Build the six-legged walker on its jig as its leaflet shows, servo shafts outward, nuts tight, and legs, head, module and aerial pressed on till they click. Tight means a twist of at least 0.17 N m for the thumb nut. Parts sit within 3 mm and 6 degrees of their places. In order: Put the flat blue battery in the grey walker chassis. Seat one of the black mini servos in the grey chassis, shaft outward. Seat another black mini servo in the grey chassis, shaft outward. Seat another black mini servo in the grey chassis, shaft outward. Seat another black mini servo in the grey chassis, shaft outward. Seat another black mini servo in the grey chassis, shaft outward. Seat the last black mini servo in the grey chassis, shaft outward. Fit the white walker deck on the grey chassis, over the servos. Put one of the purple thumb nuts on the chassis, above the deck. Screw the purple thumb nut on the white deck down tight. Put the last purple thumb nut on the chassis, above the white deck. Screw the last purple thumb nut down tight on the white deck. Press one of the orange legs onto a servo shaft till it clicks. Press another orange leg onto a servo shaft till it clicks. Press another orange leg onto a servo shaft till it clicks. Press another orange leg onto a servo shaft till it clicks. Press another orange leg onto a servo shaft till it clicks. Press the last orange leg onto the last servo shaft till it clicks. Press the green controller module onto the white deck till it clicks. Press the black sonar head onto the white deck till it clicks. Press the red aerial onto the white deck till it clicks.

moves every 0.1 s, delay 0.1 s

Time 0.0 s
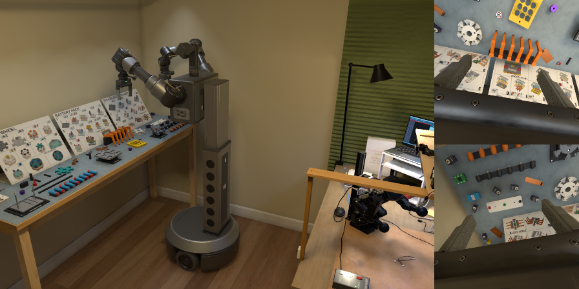C521 R400647935500600500457500409110e459566952 L341643850500600500457500409110e359567791

hold
R500498500 L500498500
R500492500e500492500 L500492500e500492500
R500484500e500484500 L500484500e500484500
R500476499e500477500 L500476500e500477500
R501472499e501475499 L501472499e502475500
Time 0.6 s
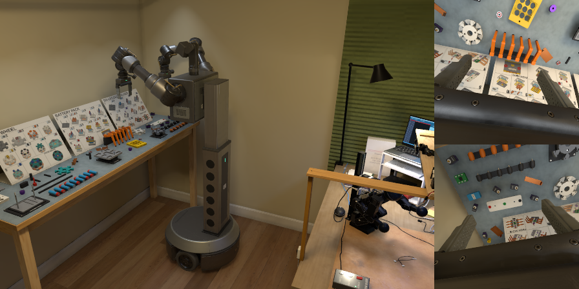C521 R400644936500600500457500409110e459563952 L341640850500600500457500409110e359564791

R501472499e501475499 L501472499e502475500
R500476500e500477500 L500476500e501477500
R500478500e500478500 L500478500e500478500
R500479500e500478500 L500479500e500479500
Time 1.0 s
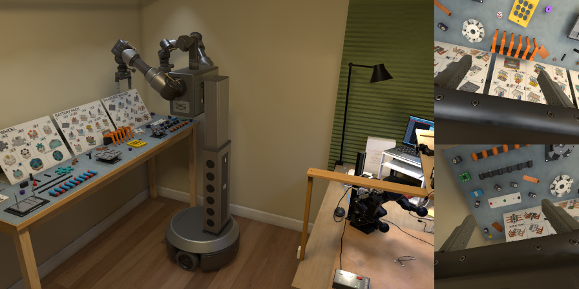C521 R400633935500600500457500409110e459553951 L341629850500600500457500410110e359554791

R500480500e500479500 L500479500e500479500
R500479500e499479500 L500479500e500479500
R500479500e499479500 L500480499e499479500
R500482499e499480501 L500483499e498481499
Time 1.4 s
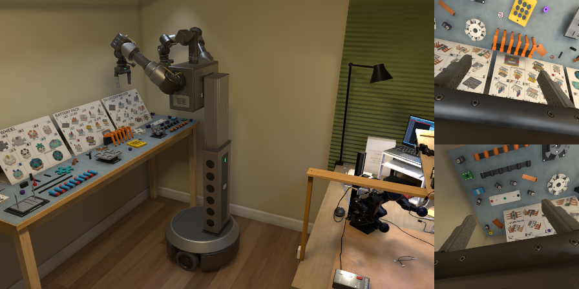C521 R400624935500600500457500409110e459544951 L341620850500600500457500410110e359545791

R500488500e499485502 L500488500e497485499
R500496500
hold
hold
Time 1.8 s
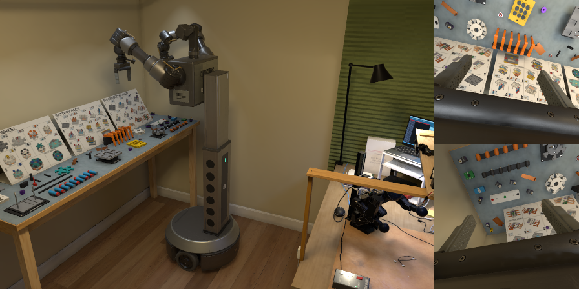C521 R400619935500600500457500409110e458539952 L341615850500600500457500409110e358539791

hold
hold
B500500502
B502500509
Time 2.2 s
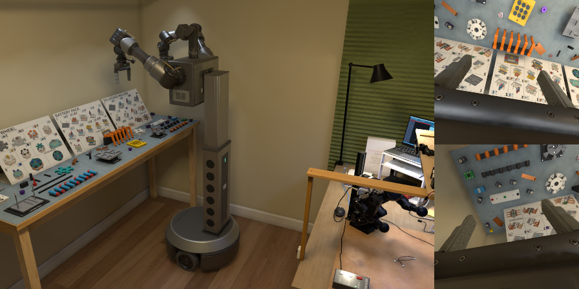C521 R400619935500600500457500409110e458539952 L341615850500600500457500409110e359539791

B505500522
L499500499 B508500536
R496500498 L497501497 B510500549
B512501559
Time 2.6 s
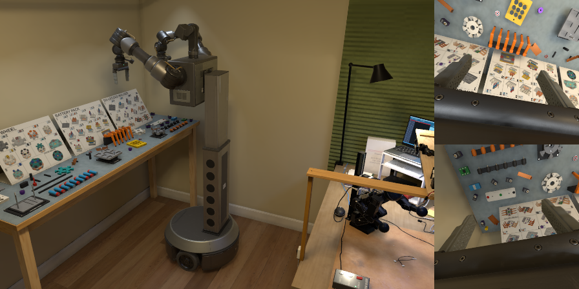C521 R393619932500600500462500407110e450539952 L339615844500600500462500407110e358539785

B514501567
B516501574
R500499499 B516501577
B517501581
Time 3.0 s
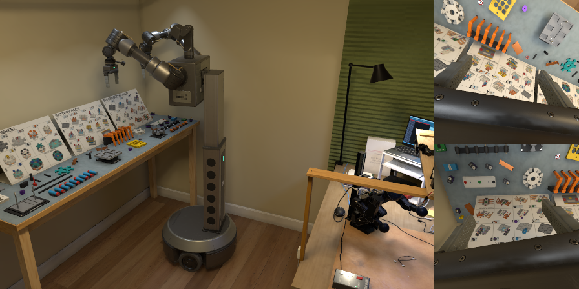C521 R362619913500600500483500401110e410538943 L328615816500600500483500401110e361539760

L500500499 B517501580
B517501578
B516501575
B514501565
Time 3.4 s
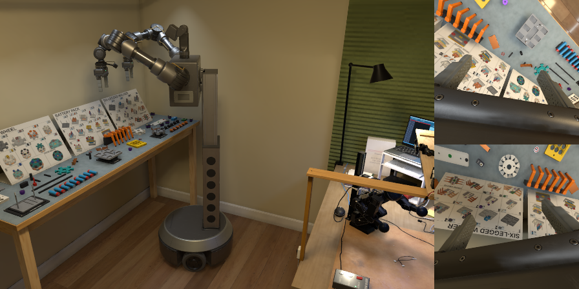C521 R335619887500600500506500400110e376538928 L324615785500600500506500400110e369539738

B511501556
B509501544
R503499503 L502498503 B507501532
B504500518
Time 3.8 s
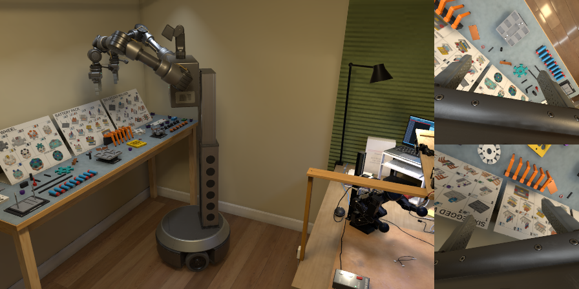C521 R322619867500600500521500402110e357538915 L326615763500600500521500402110e377539726

R501500503
L500500503
hold
hold
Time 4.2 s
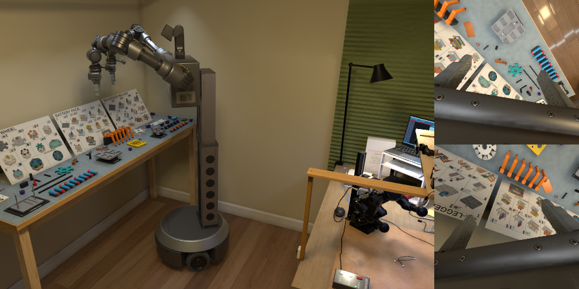C521 R320619864500600500523500403110e356538914 L327615761500600500523500403110e377539725

hold
hold
R502506505500499500460 L504506493500502500500e503498493
R506513513500498500460 L509512487500504500500e507498484
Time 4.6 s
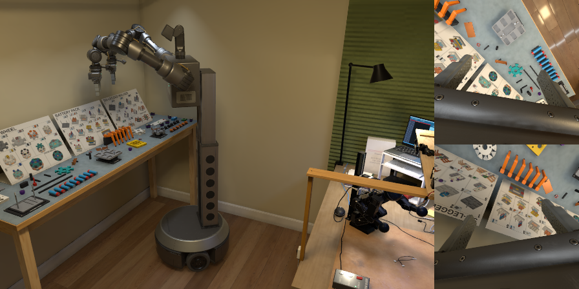C521 R320619864500600500523500403110e356539914 L327615761500600500522500403110e377539725

R512525525500497499460 L517523474500508500500e509503468
R517534534500495499460 L524533464500513500500e511511455
R519541539500493499460 L529541456500519500500e513517448
R520545541501492499500 L531544452500523500500e514524446
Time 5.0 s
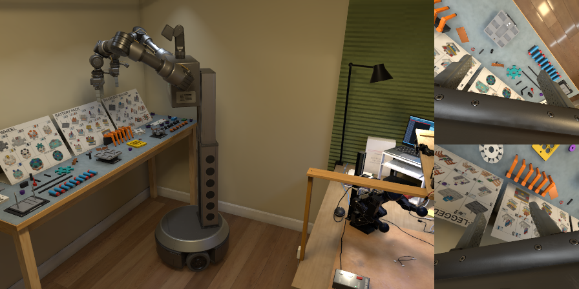C521 R324628874501600500527500404066e358544923 L333624752500600500512500401110e380541714

R520545542501491499500 L530544452500525500500e516525449
R521546544501490498500 L531545451500526500500
R522546545501489498500 L531545452500527500500
R521545545501489498500 L531543453500527499500
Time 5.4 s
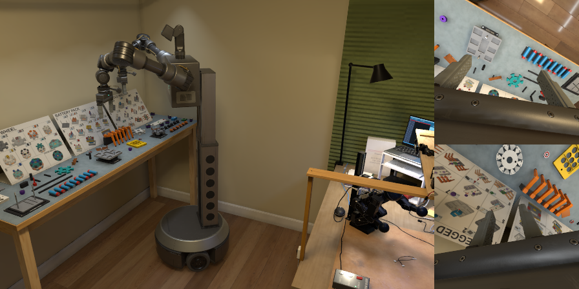C521 R333649893503600501541500409040e365562942 L347645730500600500473500404110e389553688

R521547545501488499500 L532544452500526499500
R520546544501488499500e525543530 L531544452500524500500e529537459
R520545543502488499500e527544527 L529542454500521500500e531540461
R521544544502488498500e529543523 L527539457500517500500
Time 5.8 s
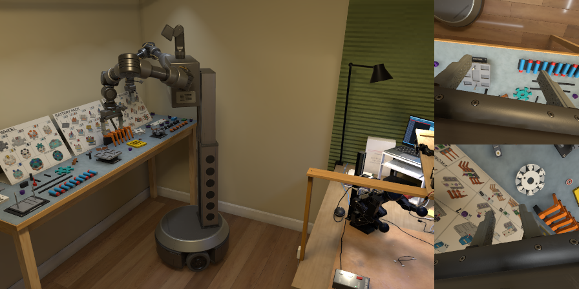C521 R341666909505600502554499416040e372574951 L358661713500600500443500418110e398563676

R524543544502487498500e534539522 L521529468499511500500e525527477
R527540546502487499500e539533520 L514519480499506500500e517521485
R534533547502487499500 L506508491499503500500e508514492
R540525546502488499500 Le503505497
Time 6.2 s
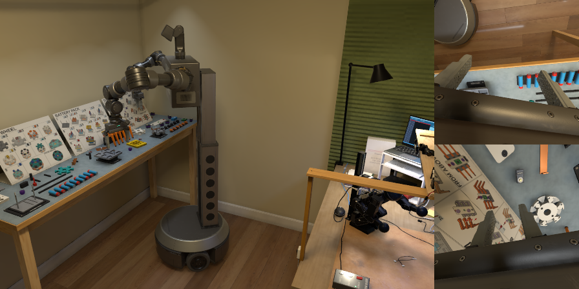C521 R352685929507600506570500428040e390592962 L367674699500600500429500429110e409577665

R548515544502488499500e561512517 Le501500500
R552507541502488499500e563503514
R557501543502487499500e565487511
R557499542502488499500e564483506
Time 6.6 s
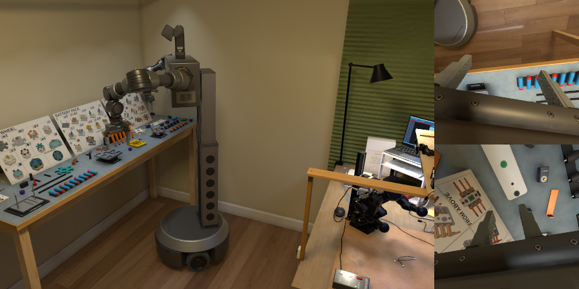C521 R368691944507599509579499439040e408596967 L367674699500600500429500430110e409577665

R554499539502489499500
R553500538502490500500
R553505538501491500500e559490493
R551511537501492499500e553494490
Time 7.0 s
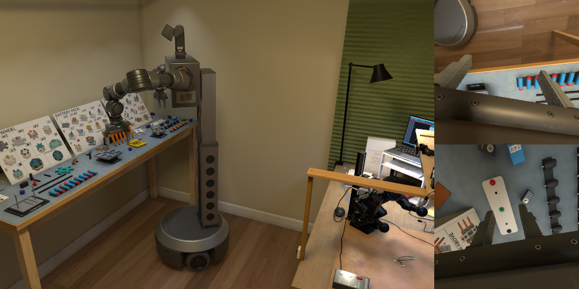C521 R393691963506599513589500454040e440588967 L367674699500600500429500430110e408577665

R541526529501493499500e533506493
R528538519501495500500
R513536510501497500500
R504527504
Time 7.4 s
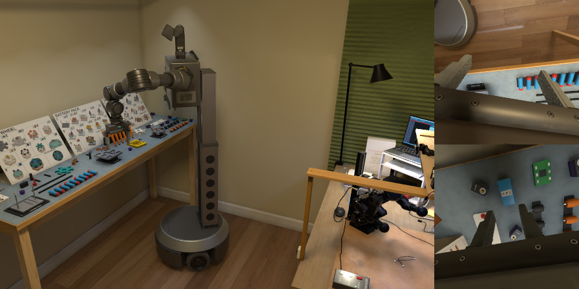C521 R408700973506599514592500461040e449590965 L367673699500600500429500429110e409577665

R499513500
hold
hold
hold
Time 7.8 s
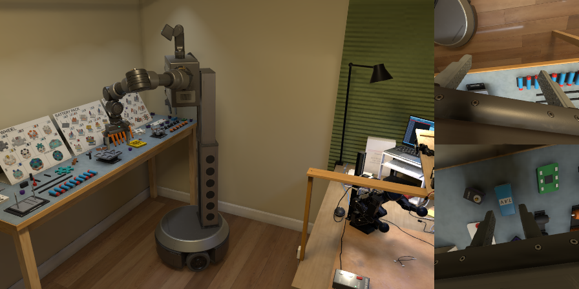C521 R408707974506599515593500462040e447594966 L367674699500600500429500429110e408577665

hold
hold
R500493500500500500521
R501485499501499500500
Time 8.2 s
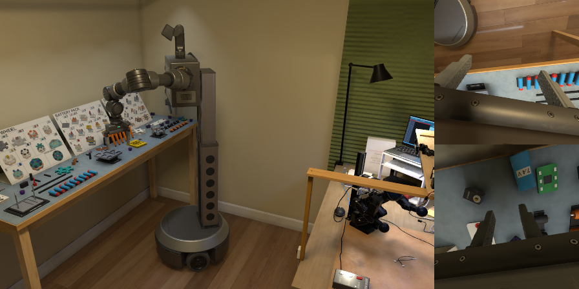C521 R409707974506599515593500462040e447593966 L367674699500600500429500430110e408577665

R509476494503497499500e514487497
R517472489508493497500e517485495
R523478488518485495500
R523488489526478494500
